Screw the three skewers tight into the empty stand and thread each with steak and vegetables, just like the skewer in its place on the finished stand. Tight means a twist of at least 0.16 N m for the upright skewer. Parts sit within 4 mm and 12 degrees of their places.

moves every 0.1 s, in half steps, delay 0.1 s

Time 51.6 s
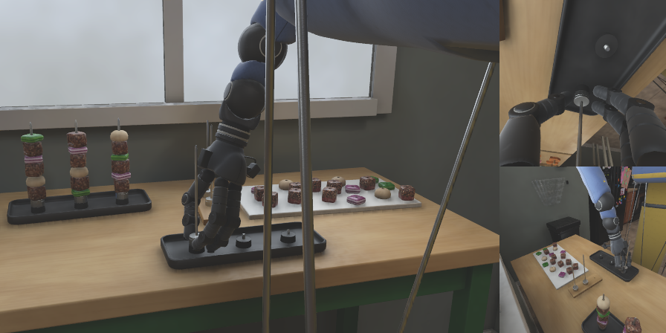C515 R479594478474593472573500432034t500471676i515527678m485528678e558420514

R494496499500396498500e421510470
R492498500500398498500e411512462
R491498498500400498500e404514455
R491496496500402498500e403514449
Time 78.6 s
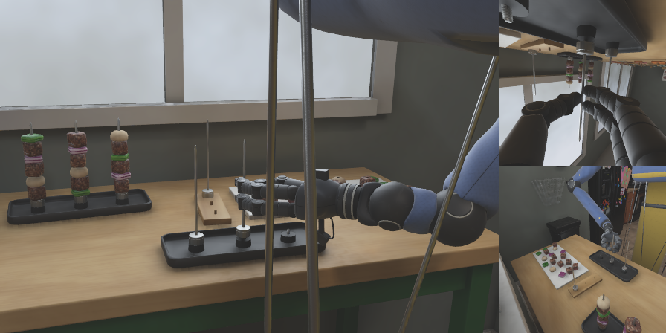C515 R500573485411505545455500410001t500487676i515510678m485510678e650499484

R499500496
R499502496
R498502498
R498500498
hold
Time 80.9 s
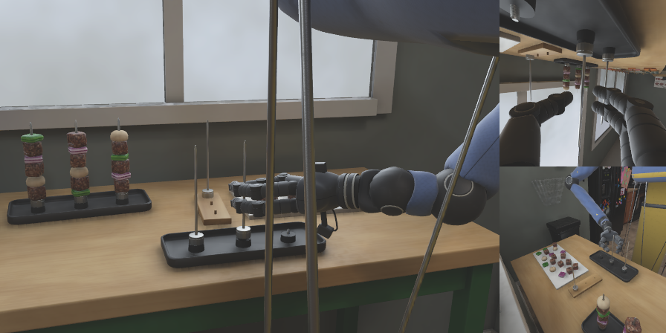C515 R500574485408519534466500406033t500471676i515527678m485527678e656488489

R503504506493454471500e552412527
R503504504494452469500e537420526
R501504504496452468500e513424534
R499504504498452468500
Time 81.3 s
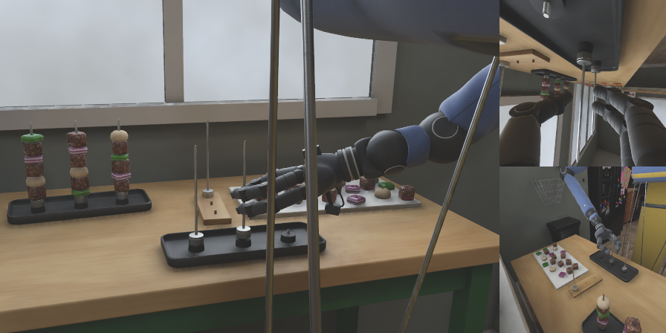C515 R501577485408539502498501400033t500471676i515527678m485528678e664473494

R495504505502450467500
R493504507504452467500
R495504505506452468500
R496504503509452470500
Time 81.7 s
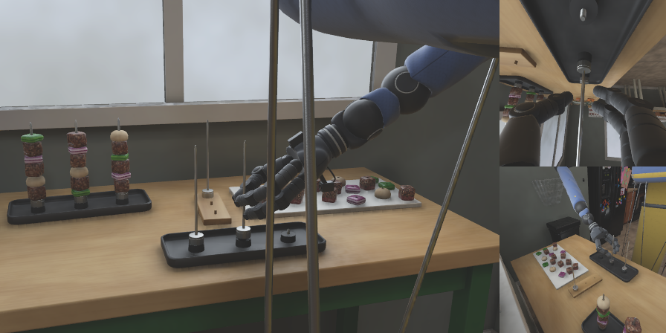C515 R500579486423558474532501405033t500471676i515527678m485528678e651457506

R496504503513452469500
R494504503515452471500e379424551
R492506501517448472500
R492508501520440474500e369456531
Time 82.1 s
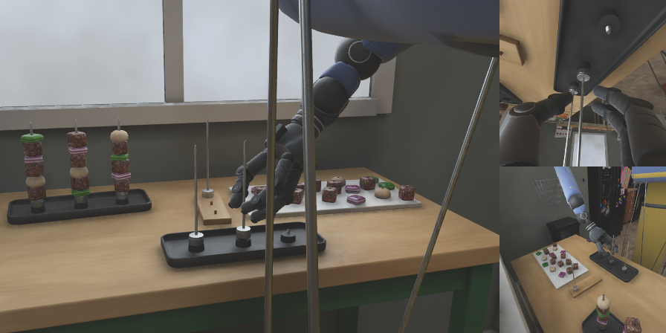C515 R500582486448575458563501423033t500471676i515527678m485528678e628442517

R492514501522428478500e373492516
R492516500521418482500e365510507
R490518500520410488500e359526498
R489518498521406492500e364536489
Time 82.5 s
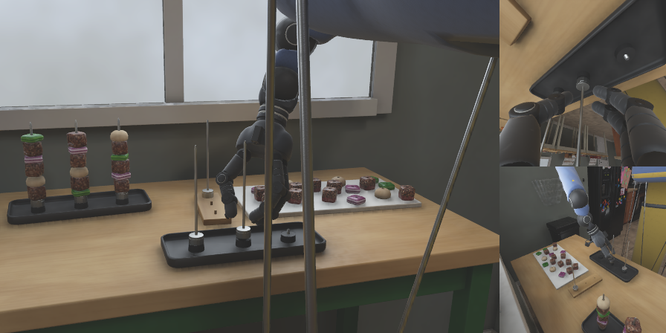C515 R500586487484586452596501471033t500471676i515527678m485528678e602444518

R491520494521406494500e361522483
R492522489520404496500
R492516491514404499500
R493512493508408500500t500503500i500497500m500497500
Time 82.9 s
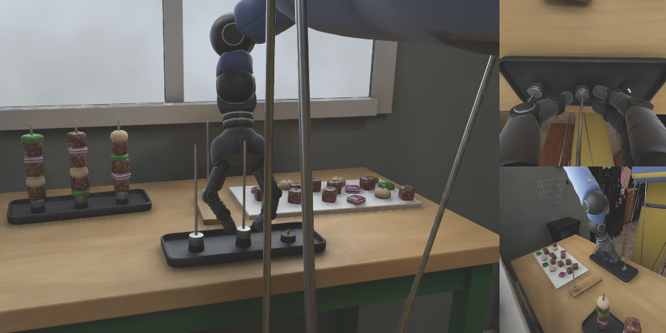C515 R500591486515592463591501541033t500471676i515527678m485528678e573443515

R495506495504428499500t500511500i500489500m500489500e396478475
R497504494504450499500t500504499i500496499m500497499e439506481
R500502498502474500500t500501500i500498500m500499500e480518490
R502500500502498498500t500501500i500499500m500499500
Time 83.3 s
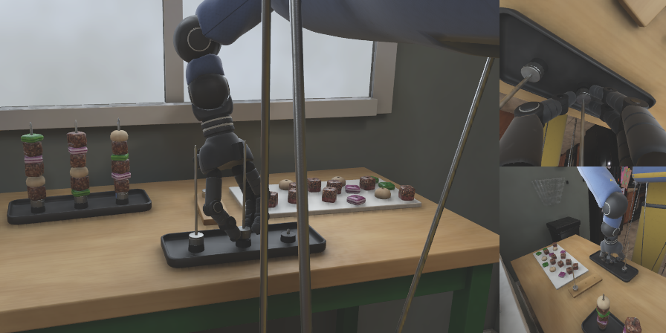C515 R499593486527593474569500573023t500476676i515521678m485522677e560441512

R502500500502522498500t500510497i500492498m500493498
R502500498500542500500t500518494i500486496m500486496
R504498499500570500500t500522491i500484494m500484494
R506498501500596500500m500489496
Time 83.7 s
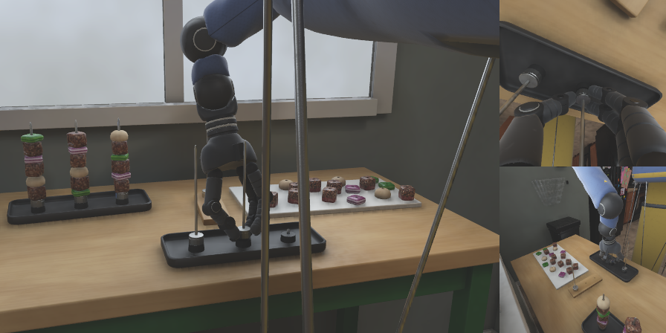C515 R499593486519592467588499548016t500479676i515518677m485516676e571446514

R508498500500608500500i500484494m500489496
R508498500500610502500
R508498499500610502500
R507496497498612502500
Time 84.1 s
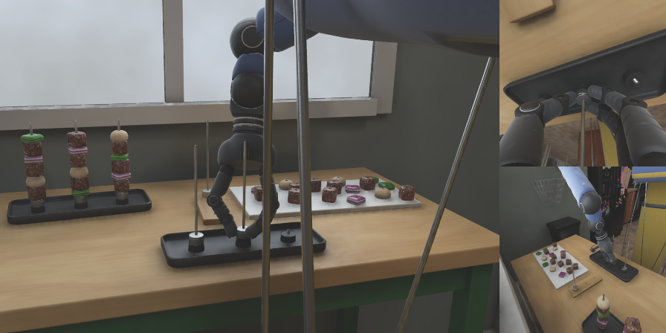C515 R500593486490593464595499470015t500479676i515518677m485516676e603459514

R507496495498612502500e641556471
R507496493500612502500e624554465
R506496491500610502500e602554460
R506496491500606502500e580552461
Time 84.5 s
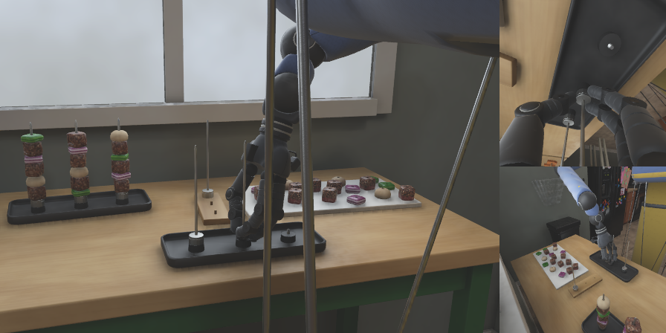C515 R500593486467593484542499409015t500479676i515517677m485516676e628470508

R504496489500602502500e555550465
R504496489500598502500e531550468
R502496489500592502500e509550472
R500498490502584502500e488546478
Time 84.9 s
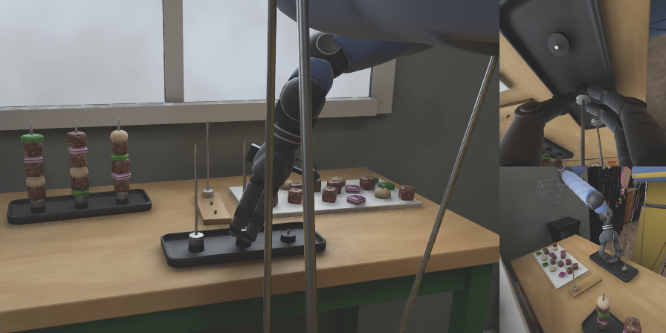C515 R500593486464593510470499404015t500479676i515517677m485516676e634481501

R500498490502580500500
R498498490502572500500
R498498490502562500500
R499498492502556500500e444526494
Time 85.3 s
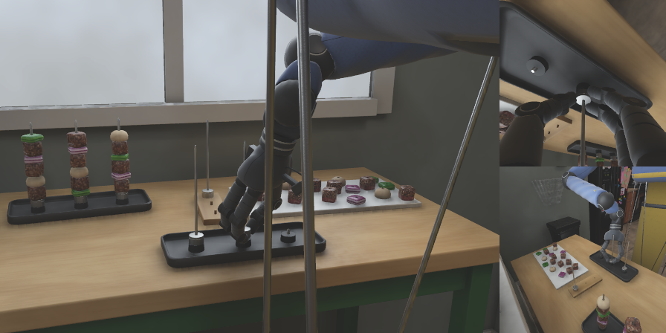C515 R500593486474592528426499433015t500479676i515517677m485516677e626491497

R499498492502554500500e433520498
R497498493502552498500t500510496i500493498m500494498e427526491
R497498493500552498500t500499500i500499500m500499500e418518495
R497498493500538498500t500498500i500501500m500501500e433506500
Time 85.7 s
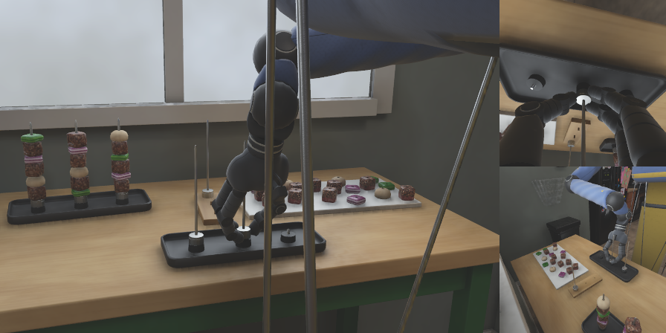C515 R500593486486593535406498466016t500479676i515518677m485517677e612495496

R497498494t500497500i500503500m500502500
R499498496502490498500t500497500i500504500m500504500
R502498498502468498500t500495500i500508500m500507500
R504498499502454500500t500495500m500509500
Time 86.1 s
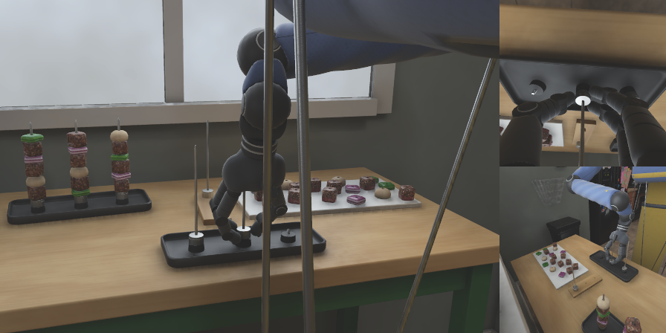C515 R500593485485593535408500462025t500474676i515522677m485521677e612494497

R502496500500446500500t500497500
R500494500498442500500i500503501m500503501e573454519
R500494500498442502500
R502496500498436502500
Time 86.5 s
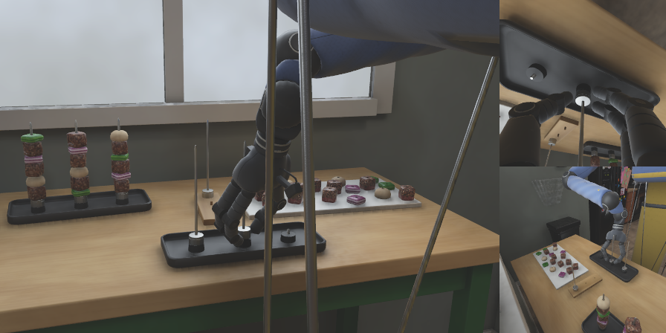C515 R500593485473593526431501428034t500471676i515527678m485528678e625486500

R502496502498428502500e558448518
R500496502498424502500
R499496504498418502500
R499496506498410502500e514448522
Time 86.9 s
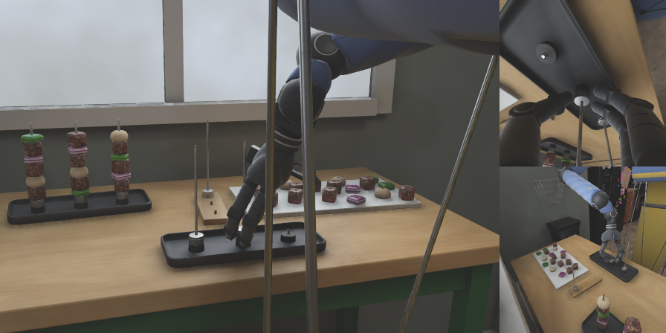C515 R500593485464593508481500402034t500471676i515528678m485527678e632476504

R497496505498402502500
R497496505498396500500
R497496505498392500500e431444535
R493496505498390500500
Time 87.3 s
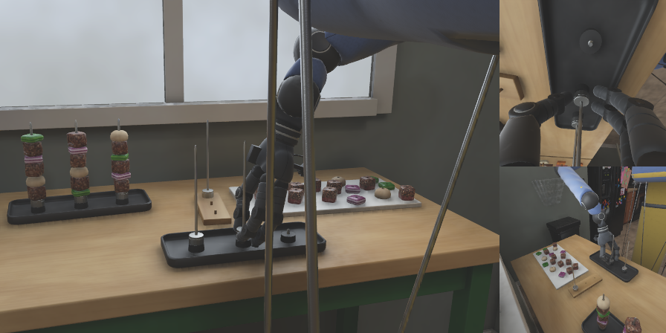C515 R500593486468593480555500416034t500471676i515528678m485527678e624464511

R493496503498390500500
R490494502498390498500
R490494500500390498500e341434518
R490494500500390498500
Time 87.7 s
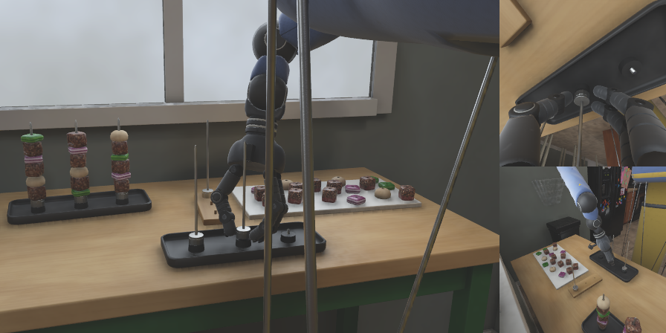C515 R500593486493592462599501483034t500471676i515528678m485527678e597452516

R491494498502390498500
R491494496502388498500
R493494497502402498500t500508500i500491500m500491500e363462473
R495494497502428498500t500502500i500498500m500498500e412490476
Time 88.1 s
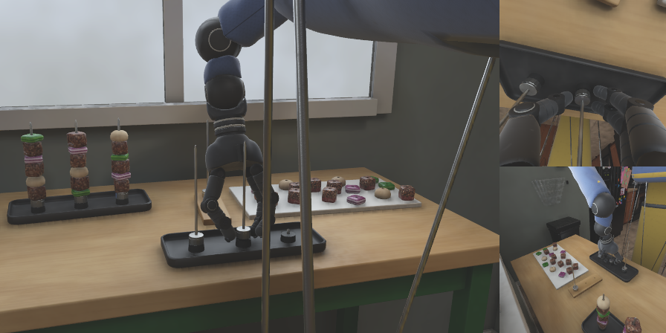C515 R499593487522593469581500559031t500472676i515526678m485526678e564441513

R499496496502456498500t500508498i500493498m500493498
R499496496500480498500t500499500i500494500m500495500
Ri500495500
Ri500497501
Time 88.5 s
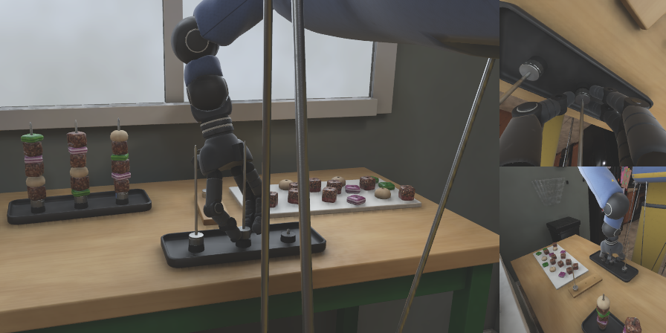C515 R500593486528592474567500574022t500474676i515519678m485519678e558440511

Rt500505499i500498499m500498499
Rt500513496i500492497m500493497
R498498498502504500500
R500498498502524500500i500491496
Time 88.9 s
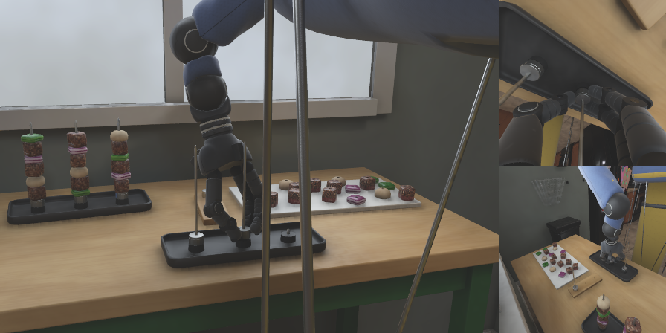C515 R499593486528592474568499573018t500477676i515519678m485516677e558440511

R502498500500548500500t500512495i500489496m500493497
R504498501500576502500t500514494i500487495m500491496
R506498501500600502500t500513495i500489496m500492497
R506498501498608500500t500514495i500487495m500491497
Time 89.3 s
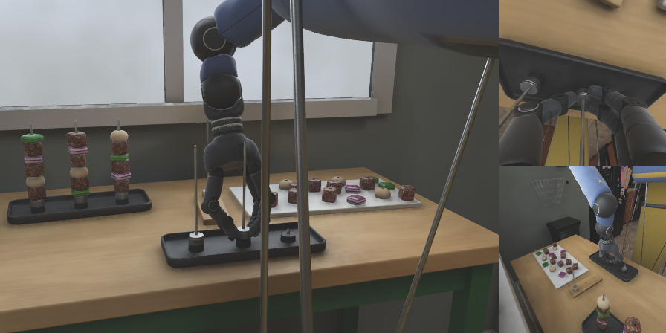C515 R500593486511593464596499527016t500478676i515518678m485515676e579448515

R508498499498610500500t500517493i500485494m500490496
R507498497500610502500t500518493m500489496
R507498495500610502500
R507498495500610502500m500490496
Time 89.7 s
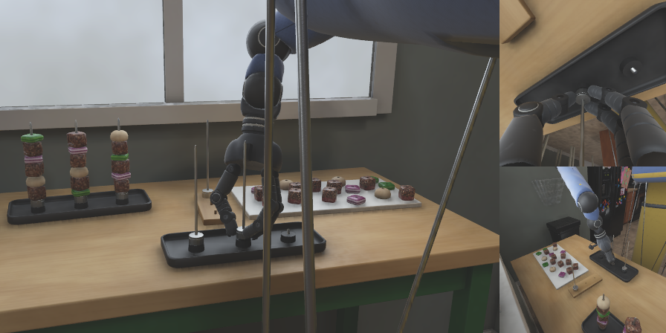C515 R500593486481593467586499448016t500478676i515518677m485514676e612461513

R507498493500610502500e622554465
R506498491500610502500e599550463
R504498491500610502500e576554461
R504498491500604502500e550554464
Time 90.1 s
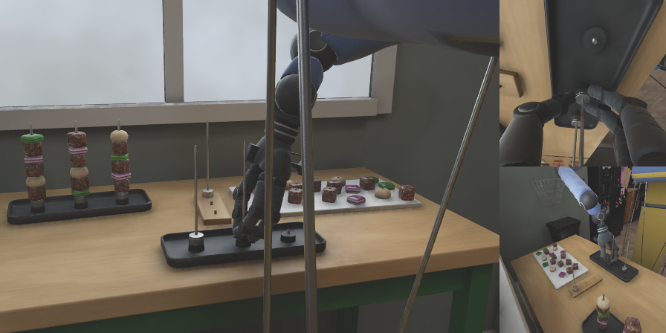C515 R500593486463593492520499402016t500478676i515518677m485514676e632473506

R504498489500598502500e525550469
R502500489500590500500
R502500489502582500500
R500500490502576500500
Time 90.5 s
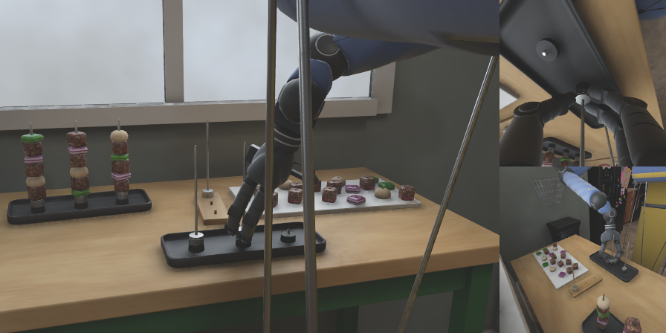C515 R500593486466592517453499412016t500478676i515518677m485515676e632483500

R500500490502568500500
R500498492502562498500
R499498492502558498500e445554476
R496500491502556498500t500514495i500487496m500492497
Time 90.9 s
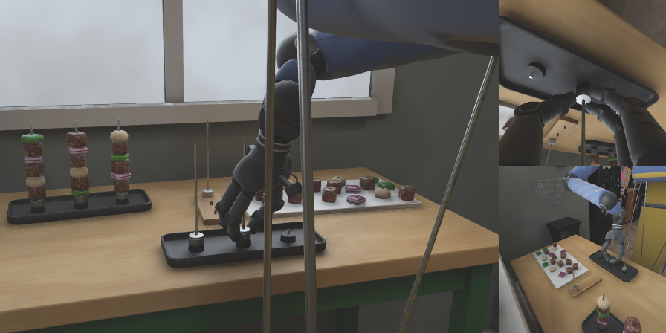C515 R500593486477592531417498444016t500479676i515519677m485515676e623494495

R496498491502552498500t500505498i500495499m500497499
R497500493502548498500t500499500i500501500m500501500e421520492
R499500492502528498500t500498500i500502500m500502500e443500502
R499498494501504496500t500497500i500503500m500503500
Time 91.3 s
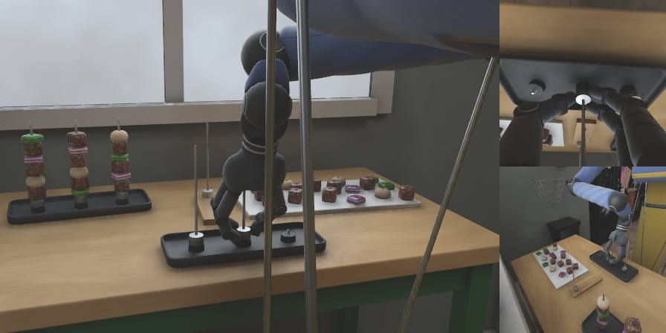C515 R500593486488592536404498473020t500476676i515520678m485517677e611499493

R501498496502480498500t500496500i500504500m500504500
R504498497500460498500t500494500i500506500m500508500
R504498497500450500500t500496500m500508501
R500496498500444502500t500499500m500507501
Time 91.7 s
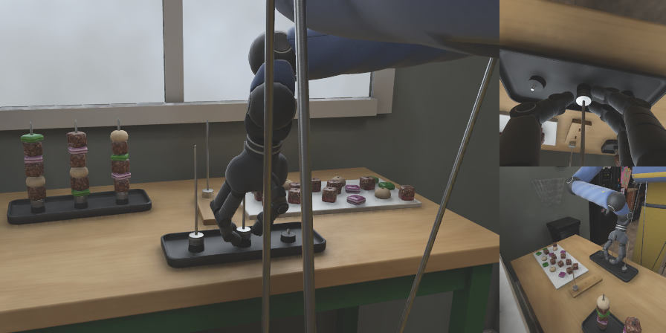C515 R500593485481593533413500450031t500471676i515526678m485524677e619496495

R500496500500442500500e567452522
R500496502500438502500m500501500
R500496502498432502500
R502496502498426502500
